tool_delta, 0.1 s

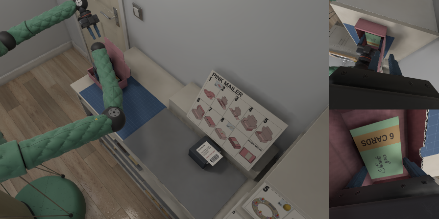R -378 1214 1090, 0 100 0, -76 0 -65, 101. L -426 1057 1267, 39 75 -53, 75 8 65, 26. Base. Camera 1253, 0 83 56, 100 0 0

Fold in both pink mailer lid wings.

R498501476500500500508 L500500500500500500500 B500500500
